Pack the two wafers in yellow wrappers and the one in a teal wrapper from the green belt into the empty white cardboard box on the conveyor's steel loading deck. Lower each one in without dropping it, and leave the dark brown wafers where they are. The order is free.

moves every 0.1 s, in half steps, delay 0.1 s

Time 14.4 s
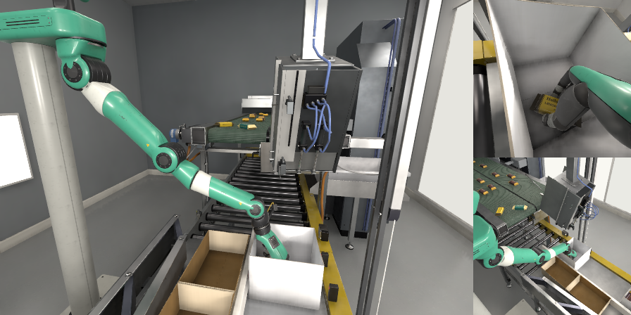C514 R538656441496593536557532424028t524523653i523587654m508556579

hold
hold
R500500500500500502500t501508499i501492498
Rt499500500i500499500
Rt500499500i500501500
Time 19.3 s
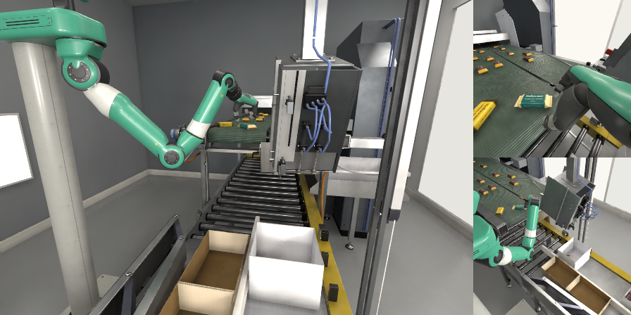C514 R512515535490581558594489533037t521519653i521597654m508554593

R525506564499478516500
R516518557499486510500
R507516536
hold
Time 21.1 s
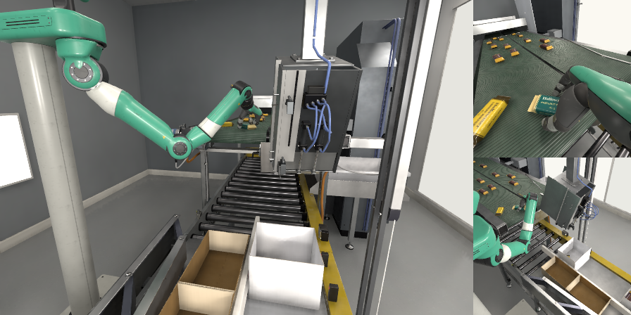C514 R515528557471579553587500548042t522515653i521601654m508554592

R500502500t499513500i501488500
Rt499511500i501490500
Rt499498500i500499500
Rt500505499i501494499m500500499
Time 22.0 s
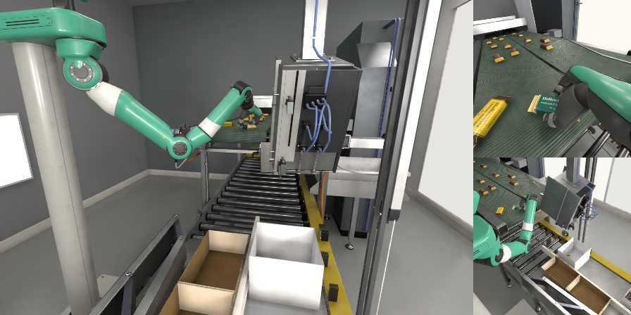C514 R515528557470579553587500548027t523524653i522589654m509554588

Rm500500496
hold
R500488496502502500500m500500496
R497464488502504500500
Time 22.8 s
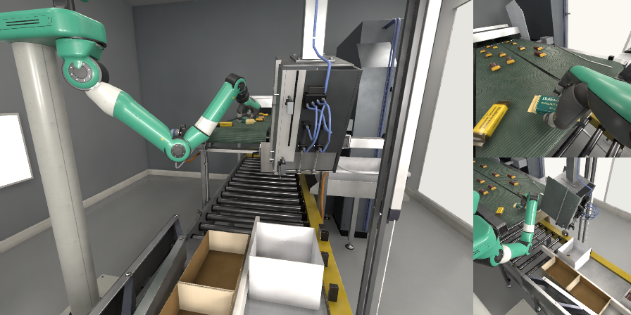C514 R512518547480578559593495537027t522524653i522589655m509555579

R478502393508532493500
R480512391506530494500
R484524393504530494500
R487536399504530494500
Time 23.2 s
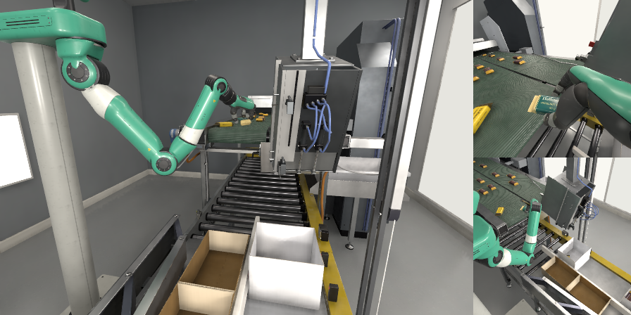C514 R508519523500575566598488514027t522524653i522589655m509555579

R491548404502528496500
R494562412498528496500
R496572420496528498500
R497580426496526498500
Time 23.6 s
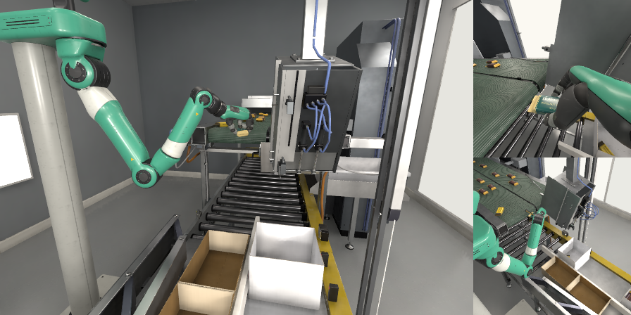C514 R507530503517574565598484492027t522524653i522589655m509555579

R499586430496524498500t502518497m500501500
R499588434496524500500
R500588438496524500500
R500590438496522500500
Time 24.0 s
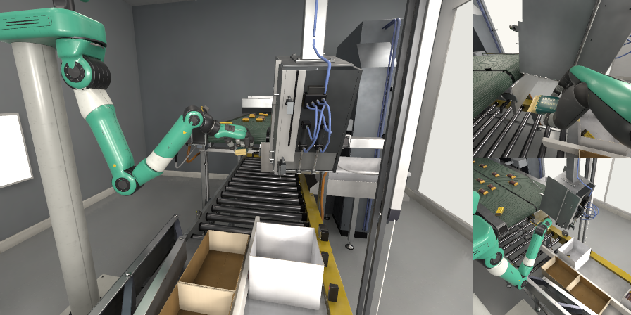C514 R508548488529576559595484474027t522525653i522589655m509556579

R501590436498522500500
R503588436498522500500
R507588435498522502500
R511586435500520502500
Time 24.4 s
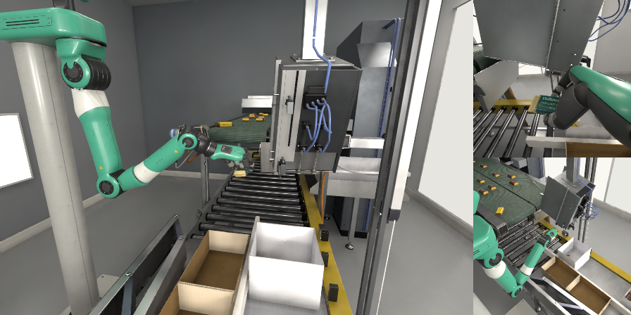C514 R508568473537576553590484460027t522525653i522589655m509556579

R517584433500518504500
R525580432498518506500
R533576433499518508500
R539574433499516508500
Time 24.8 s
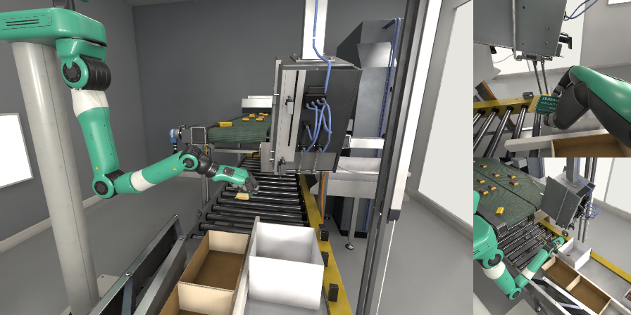C514 R513586458541578548584487448027t522525653i522589655m509556579

R544570437497514510500
R544560443495510512500
R533542462495508508500
R517518483
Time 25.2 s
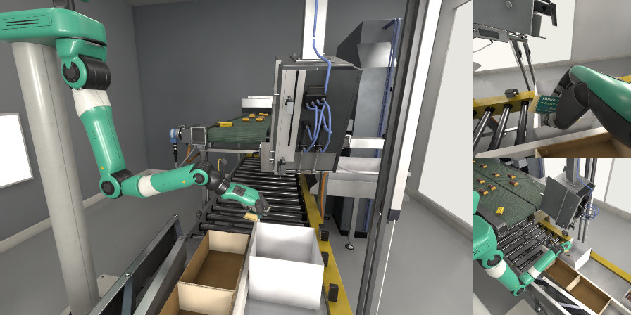C514 R522600445539581543581493441027t522525653i522589655m509556579

hold
R500500500
hold
R509510491496502504500
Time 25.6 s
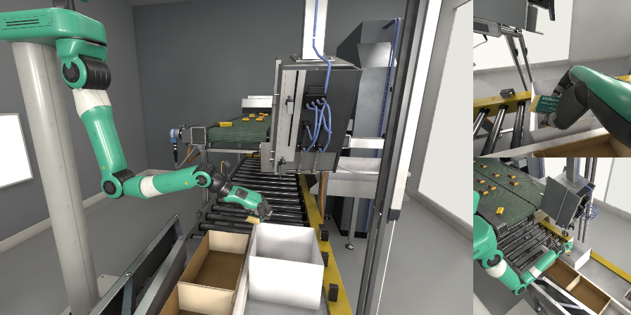C514 R523602444539582542580493440027t522525653i522589655m509556579

R528528476495504510500
R545546463491504515500
R557558456487504517500t503518497
R557568456485506519500
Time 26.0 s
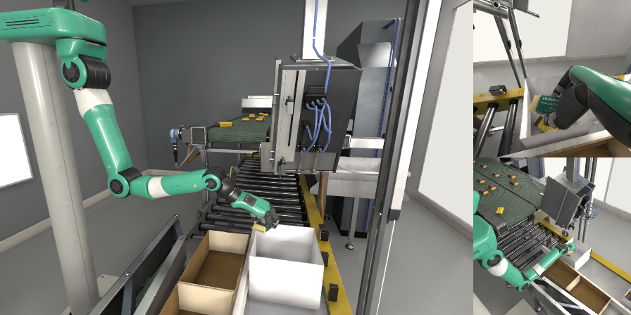C514 R530610438533587537579496438027t522525653i522589655m509556579

R553576462481506519500
R546582469479506518500
R538586473479504518500
R524588476483502517500
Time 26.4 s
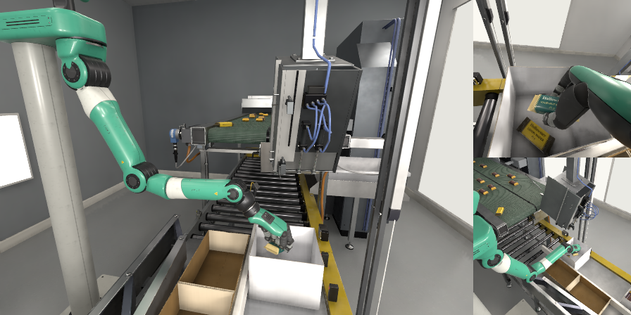C514 R541628429520595524577500436027t524525653i522589655m509556579

R513584479487502521500
R501576484491500521500
R497566490495498516500
R493560492497498512500
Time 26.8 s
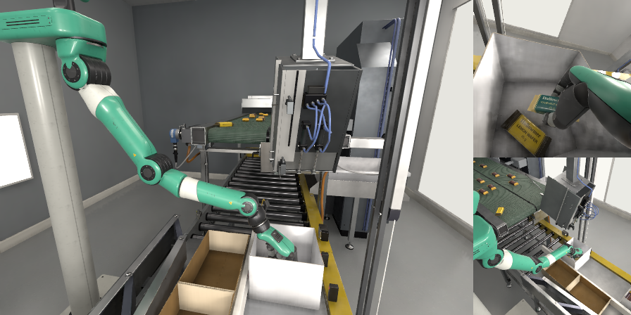C514 R542646425505598517576507436027t524525653i522589655m509556579

R496550494499498508500
R498540496498498506500t500517496
R500528498
R498518502
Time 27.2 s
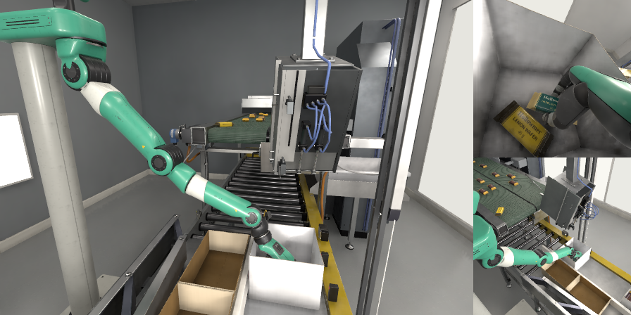C514 R541656424499599516577511437026t523526653i522589655m509556579

hold
hold
hold
Rt501513498i502488498
Rt500504499i500496499
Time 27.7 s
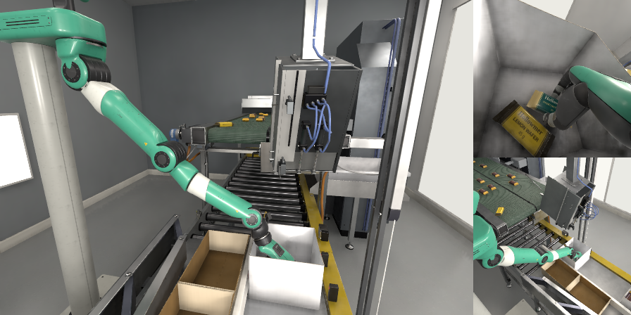C514 R542657424499599515577510437027t523525653i522588654m509556579

Rt500499500i500501500
Rt500499500i500501500
Rt500499500i500501500
Rt500498500i500502500
Rt500495500i500506500m500499502
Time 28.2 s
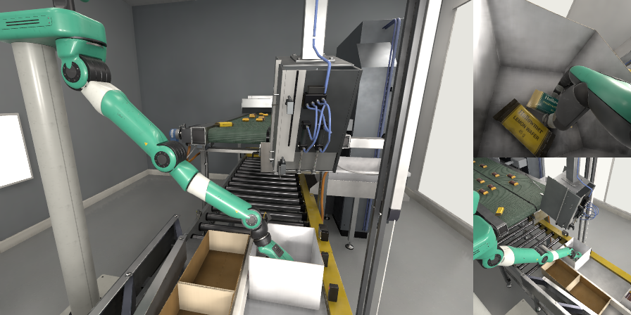C514 R541658424499599516577511437030t523522653i522591655m509556579

Rt499495500i499506500m500499507
Rt499497500m500498509
Rm500499509
R502496500t499500500m500500506
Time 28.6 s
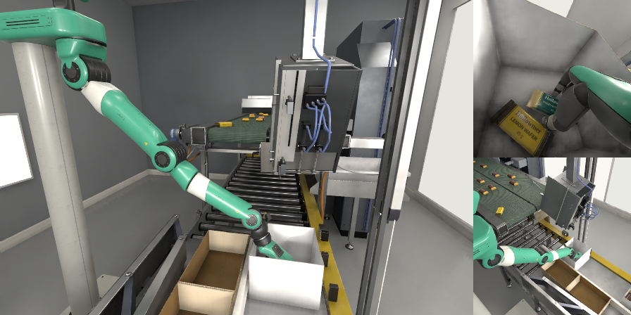C514 R541658424499599516577511437037t522518653i521597655m509554586

R502480502498498500500m500501504
R502460506496494500500
R503442516492486499500t500501500
R508430527484478499500m500500501
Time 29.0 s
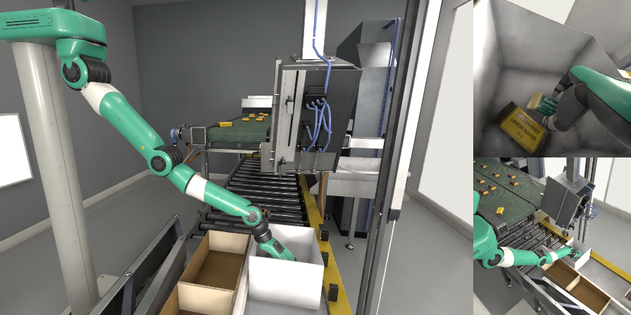C514 R541653424499599514578510438037t521518653i521597655m509554592

R507430536480474499500
R505434536478472498500
R503442538476472498500
R503446540476472496500
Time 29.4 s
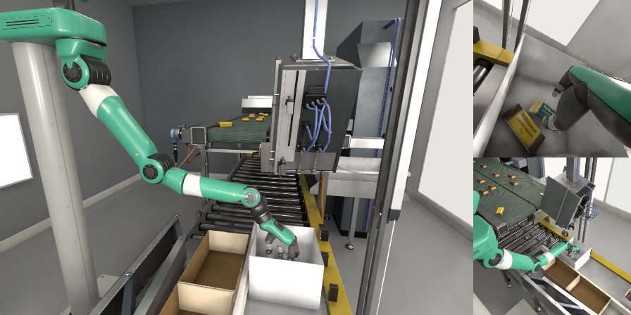C514 R543638430499600500588501453037t521519653i521597655m509554593

R501448542476472496500
R495450544478472496500
R491450545478472496500
R487450547475472494500
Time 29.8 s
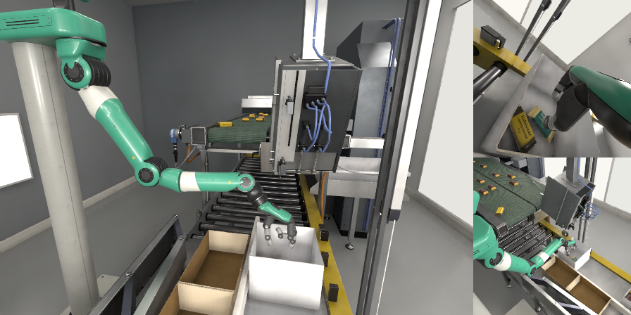C514 R543626439505598482596490473037t521519653i521597655m509554593

R484452549475472492500
R480452552477472492500
R474450554479472491500
R468450556479472489500
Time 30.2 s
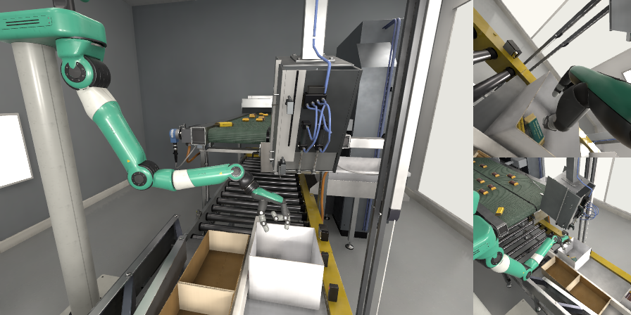C514 R540615449516593466598482497037t521519653i521597655m509554593

R460450557481470489500
R452448560485470489500
R448444562487468489500
R446440562489466489500
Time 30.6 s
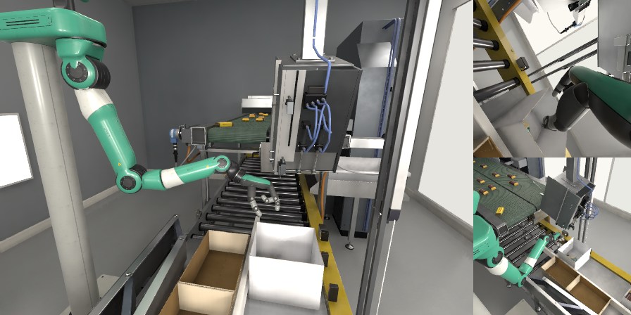C514 R532603461533585459594475522037t521519653i521597655m509554593

R444436562493466488500
R444432560495466490500
R448428560498466494500
R454424555500468496500
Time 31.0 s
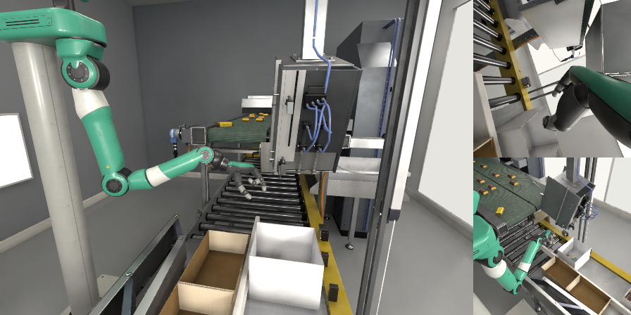C514 R520588475550579464583469547037t521519653i521597655m509554593

R458420551500468498500
R460416551500468500500
R463414549500466500500
R465412549502466502500
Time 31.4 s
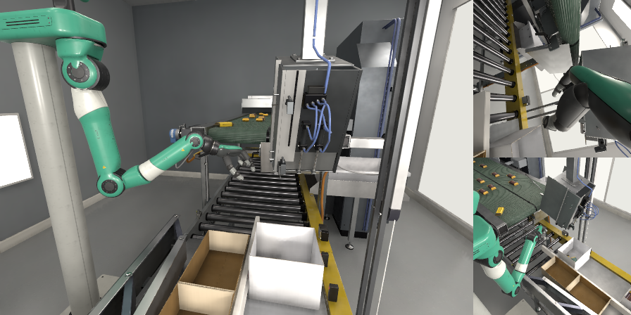C514 R511571488560577476568468566037t521519653i521597655m509554593

R465410547502468502500
R465410547500468502500
R465412549500466502500
R466414551500466502500
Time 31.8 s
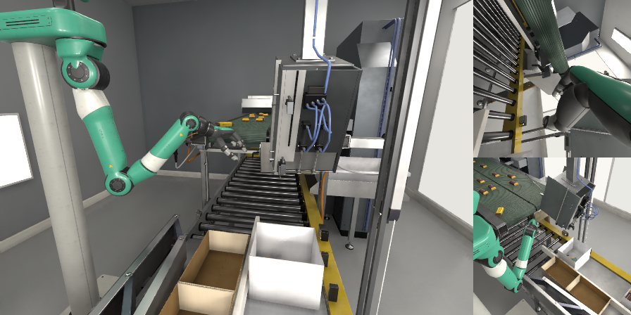C514 R503551499564576491549468581037t521519653i521597655m509554593

R464416555500466502500
R464420559500466502500
R465426567500466502500
R465434575498466500500
